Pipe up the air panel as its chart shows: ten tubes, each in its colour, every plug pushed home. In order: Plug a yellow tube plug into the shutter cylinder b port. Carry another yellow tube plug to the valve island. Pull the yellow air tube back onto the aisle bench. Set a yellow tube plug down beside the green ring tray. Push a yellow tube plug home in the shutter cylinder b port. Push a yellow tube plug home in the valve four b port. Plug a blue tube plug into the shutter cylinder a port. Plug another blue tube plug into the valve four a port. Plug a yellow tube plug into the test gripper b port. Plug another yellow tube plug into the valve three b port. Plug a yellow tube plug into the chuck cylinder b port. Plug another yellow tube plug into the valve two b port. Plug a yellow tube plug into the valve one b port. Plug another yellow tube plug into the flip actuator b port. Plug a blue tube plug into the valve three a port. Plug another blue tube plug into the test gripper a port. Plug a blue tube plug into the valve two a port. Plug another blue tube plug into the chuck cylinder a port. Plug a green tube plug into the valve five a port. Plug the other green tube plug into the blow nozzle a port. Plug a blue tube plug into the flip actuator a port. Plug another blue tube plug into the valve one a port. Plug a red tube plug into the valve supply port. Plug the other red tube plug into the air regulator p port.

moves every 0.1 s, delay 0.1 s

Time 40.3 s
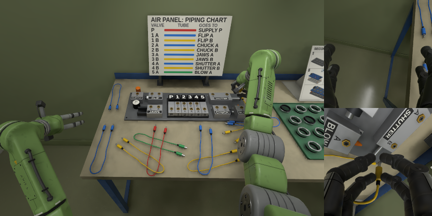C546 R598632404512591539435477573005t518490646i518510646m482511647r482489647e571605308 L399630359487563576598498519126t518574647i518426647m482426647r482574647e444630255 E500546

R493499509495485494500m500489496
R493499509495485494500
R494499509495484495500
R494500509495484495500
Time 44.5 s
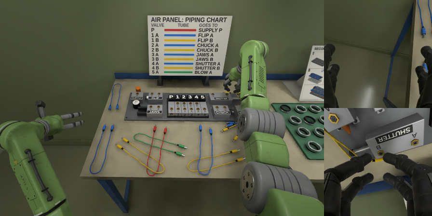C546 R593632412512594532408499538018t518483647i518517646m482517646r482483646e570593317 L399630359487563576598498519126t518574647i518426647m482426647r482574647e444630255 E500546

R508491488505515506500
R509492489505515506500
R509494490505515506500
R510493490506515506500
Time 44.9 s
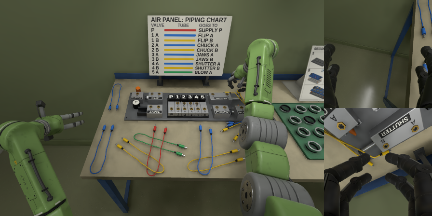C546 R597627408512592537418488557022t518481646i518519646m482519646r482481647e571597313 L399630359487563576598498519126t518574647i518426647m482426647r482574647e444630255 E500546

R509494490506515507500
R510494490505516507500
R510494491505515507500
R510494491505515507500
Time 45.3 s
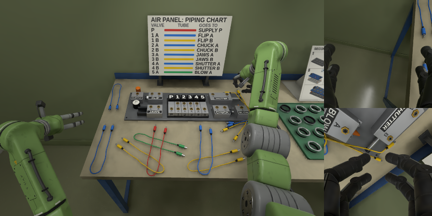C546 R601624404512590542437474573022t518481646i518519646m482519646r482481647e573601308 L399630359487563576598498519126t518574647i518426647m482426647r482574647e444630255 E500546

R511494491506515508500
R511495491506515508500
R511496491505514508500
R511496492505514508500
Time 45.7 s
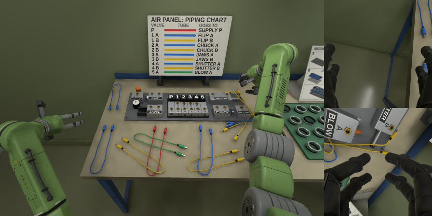C546 R605622402512588546455463581022t518481646i518519646m482519646r482481647e574603305 L399630359487563576598498519126t518574647i518426647m482426647r482574647e444630255 E500546

R512496492505514509500
R512497492505514509500
R512496492505514509500
R511497491505514509500
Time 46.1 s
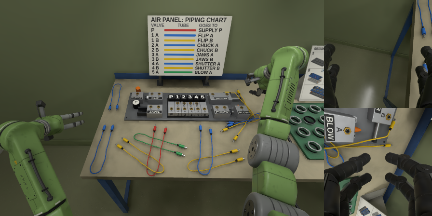C546 R610621399511586550478453585022t518481646i518519646m482519646r482481647e577604302 L399630359487563576598498519126t518574647i518426647m482426647r482574647e444630255 E500546

R511497491505514509500
R511498491505513510500
R512498491505513510500
R512498491505513510500
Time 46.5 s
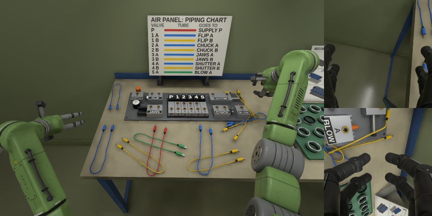C546 R615620396509583554502445584022t518481646i518519646m482519646r482481647e579605299 L399630359487563576598498519126t518574647i518426647m482426647r482574647e444630255 E500546

R511498491505513510500
R511498491505513510500
R511499491505513510500
R511498491505513511500
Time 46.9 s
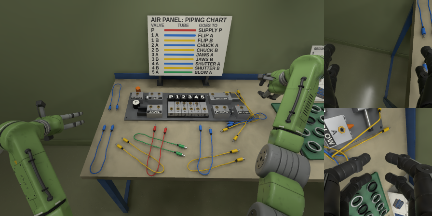C546 R620619393508581559526442577022t518481646i518519646m482519646r482481647e581607296 L399630359487563576598498519126t518574647i518426647m482426647r482574647e444630255 E500546

R511500490504513511500
R511499489505513511500
R511499489505513511500
R511499489504512512500
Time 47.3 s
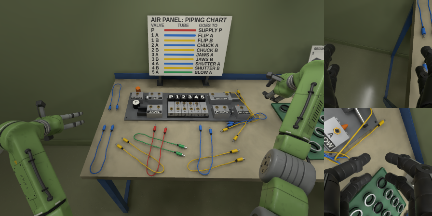C546 R625619390507578563549442566022t518481646i518519646m482519646r482481647e582608292 L399630359487563576598498519126t518574647i518426647m482426647r482574647e444630255 E500546

R511500488504512512500
R511500488504512512500
R511500488504512512500
R511500488504511512500
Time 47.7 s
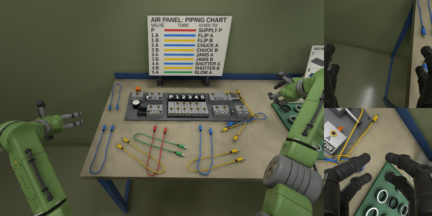C546 R630619385506575566569449552022t518481646i518519646m482519646r482481647e584609288 L399630359487563576598498519126t518574647i518426647m482426647r482574647e444630255 E500546

R512501487504511512500
R512500487504511513500
R512500487504511513500
R511501487504511513500
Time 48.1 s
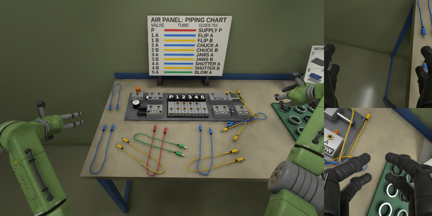C546 R635619381503572570584461536022t518481646i518519646m482519646r482481647e586610284 L399630359487563576598498519126t518574647i518426647m482426647r482574647e444630255 E500546

R511501486503510513500
R512501486503510514500
R512502486503510514500
R512502486503510514500
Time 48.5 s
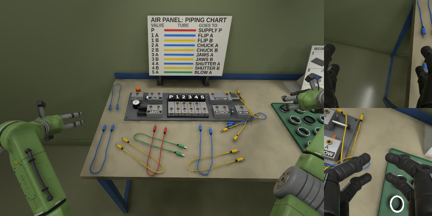C546 R640620376500569573595477521022t518481646i518519646m482519646r482481647e589610280 L399630359487563576598498519126t518574647i518426647m482426647r482574647e444630255 E500546

R511501486502509513500
R509502488502508512500
R507501490501507509500
R505501493501505507500
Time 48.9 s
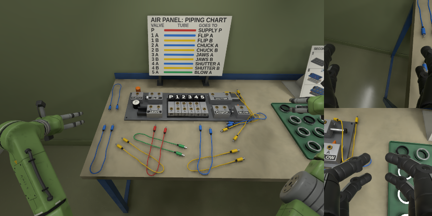C546 R645621371497566575600495507022t518481646i518519646m482519646r482481647e591610277 L399630360487563576598498519126t518574647i518426647m482426647r482574647e443630255 E500546

R503499495501503504500
R501499498
R499499499500500500500
hold
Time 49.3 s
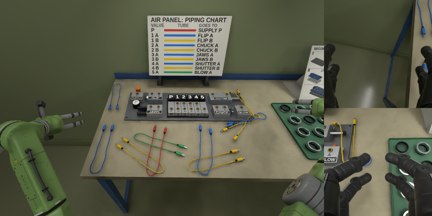C546 R647621369497565576600502502022t518481646i518519646m482519646r482481647e592610276 L399630360487563576598498519126t518574647i518426647m482426647r482574647e443630255 E500546

Re504509505
R498502503498500500500
R496506508497500500500i500499500m500499500r500501500
R495512513495500500500t500503499i500496499m500496499r500505499
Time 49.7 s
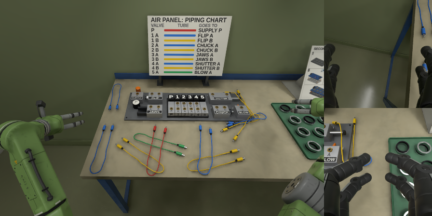C546 R646622370497566575600502502022t518481646i518519646m482519646r482481647e592610277 L399630360487563576598498519126t518574647i518426647m482426647r482574647e443630255 E500546

R494516516493500499500t500501500i500499500m500499500r500501500
R493518518493500500500t500503499i500496499m500496499r500504499
R493519517494500500500t500499501i500501501m500500501r500499501
R493519515494500500500
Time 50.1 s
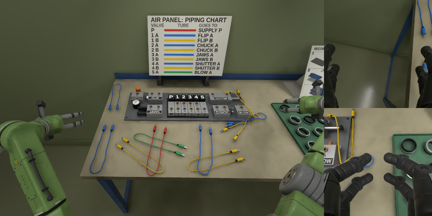C546 R644630377496573569600503503017t518484646i518516646m482516646r482484646e592609282 L399630359487563576598498519126t518574647i518426647m482426647r482574647e443630255 E500546

R493520514495500499500i500501501r500499501
R494520514496501499500t500501500
R494521514496501500500t500501500
R494521513497500500500
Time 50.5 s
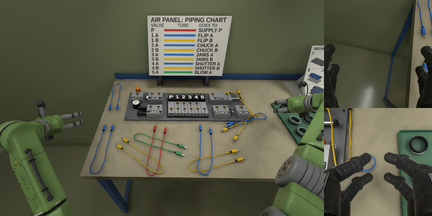C546 R642639383497578563600503502019t518483647i518517647m482517647r482483647e592608287 L399630359486563576598498519126t518574647i518426647m482426647r482574647e443630255 E500546

R494521512498500499500
R495522510498500499500
R496521509
R497517507
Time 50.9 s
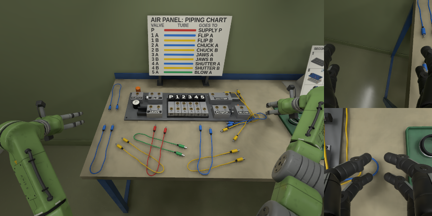C546 R640649388497580560600503502018t518483647i518517647m482517647r482483647e591608291 L399630359487563576598498519126t518574647i518426647m482426647r482574647e443630255 E500546

R498512505500500500500
R499506502
hold
hold
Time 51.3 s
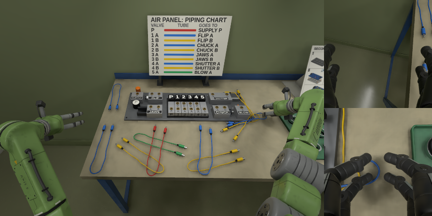C546 R639654390496580559600503502018t518483647i518517647m482517647r482483647e591609293 L399630359487563576598498519126t518574647i518426647m482426647r482574647e443630255 E500546

R499498499
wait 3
R499499500
hold
hold
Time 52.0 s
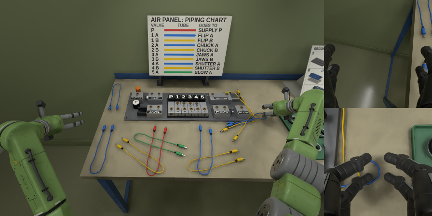C546 R639653391496580560600503502018t518483647i518517647m482517647r482483647e591609293 L399630359487563576598498519126t518574647i518426647m482426647r482574647e443630255 E500546

hold
R499502500
R499506501
R500508502
R500507503
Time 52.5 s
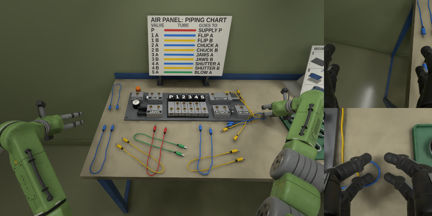C546 R639655391496580559600503502018t518483647i518517647m482517647r482483647e591609293 L399630359487563576598498519126t518574647i518426647m482426647r482574647e444630255 E500546

R500504502
hold
hold
Rt500503500i500497500m500497500r500504500
Rt500506500i500494500m500495500r500506500
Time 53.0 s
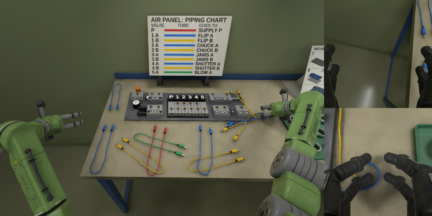C546 R640657393496580560600503502017t518484647i518517647m482517647r482484647e592609294 L399630359487563576598498519126t518574647i518426647m482426647r482574647e444630255 E500546

Rm500495500
Rt500506500i500494500m500494500r500506500
Rt500506500i500494500m500494500r500506500
Rt500506500i500494500m500494500r500506500
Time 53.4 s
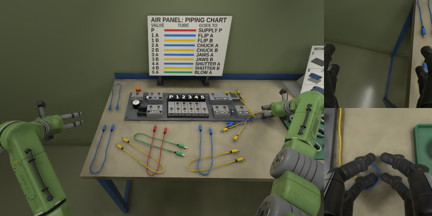C546 R640657393496580560600503502004t518491647i518511647m482511647r482489647e592609294 L399630359487563576598498519126t518574647i518426647m482426647r482574647e444630255 E500546

Ri500494500m500494500r500506500
Rt500503498i500495498m500495498r500505498
Rt500508496i500489495m500490495r500510495
Rt500511495i500485493m500485493r500515493
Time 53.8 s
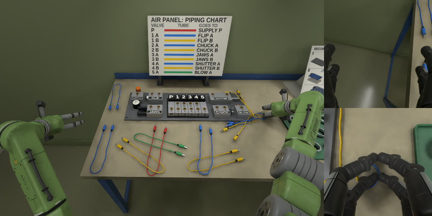C546 R640657393497580560600503502000t518494647i518507647m482507647r482494647e592609294 L399630359487563576598498519126t518574647i518426647m482426647r482574647e444630255 E500546

Ri500485493
hold
R500500498
R502500496
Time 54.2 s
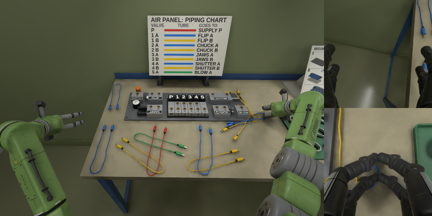C546 R640657392497580560600503502000t518495647i518506647m482505646r482495646e592609294 L399630359487563576598498519126t518574647i518426647m482426647r482574647e444630255 E500546

R505500494
R508500491
R510500488
R511500486
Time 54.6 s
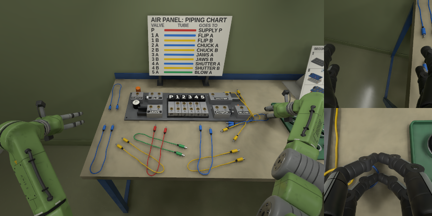C546 R642657390497580560600503502000t518495647i518506647m482505646r482495646e593609293 L399630359487563576598498519126t518574647i518426647m482426647r482574647e444630255 E500546

R509500485
R506500483
R503500482
R501500482
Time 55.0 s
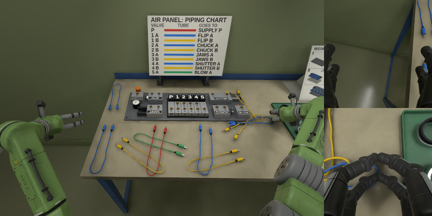C546 R645657384497580560600503502000t518495647i518506647m482505646r482495646e594611290 L399630359487563576598498519126t518574647i518426647m482426647r482574647e443630255 E500546

R501500481
R501500481
R501500482
R500500482
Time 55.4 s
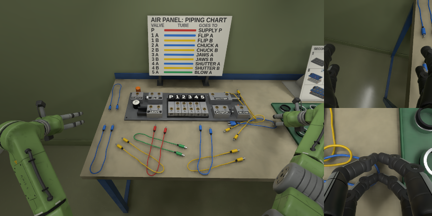C546 R646657377497580560600502502000t518495647i518506647m482505646r482495646e592614285 L399630359487563576598498519126t518574647i518426647m482426647r482574647e444630255 E500546

R500500482
R500500481
R500500481
R500500481
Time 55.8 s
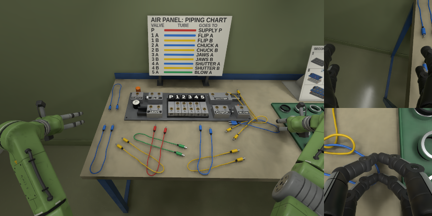C546 R646657370497580560600503502000t518495647i518506647m482505646r482495646e591617280 L399630359487563576598498519126t518574647i518426647m482426647r482574647e444630255 E500546

R499500482
R499500482
R499500482
R499500481
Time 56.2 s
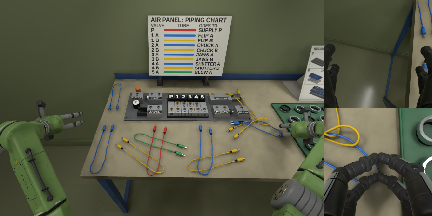C546 R646657362497580560600502502000t518495647i518506647m482505646r482495646e589619276 L399630360487563576598498519126t518574647i518426647m482426647r482574647e444630255 E500546

R499500481
R499500483
R498500485
R499500487
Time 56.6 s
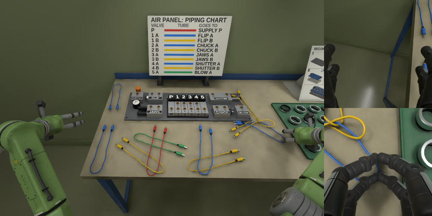C546 R646657356497580560600502502000t518495647i518506647m482505646r482495646e587621271 L399630360487563576598498519126t518574647i518426647m482426647r482574647e444630255 E500546

R500500490
R500500494
hold
hold
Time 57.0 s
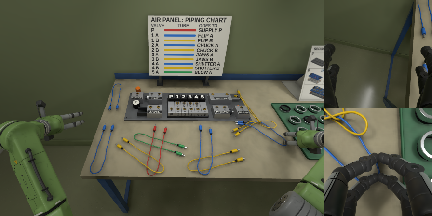C546 R645657352497580560600503502000t518495647i518506647m482505646r482495646e586622269 L399630360487563576598498519126t518574647i518426647m482426647r482574647e444630255 E500546

hold
hold
R499500495
R499500490
R498500484
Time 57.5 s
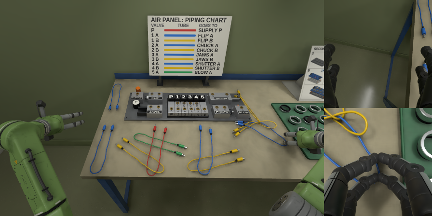C546 R645657352497580560600503502000t518495647i518506647m482505646r482495646e585622269 L399630360487563576598498519126t518574647i518426647m482426647r482574647e444630255 E500546

R498500480
R499500479
R500500479
R500500479
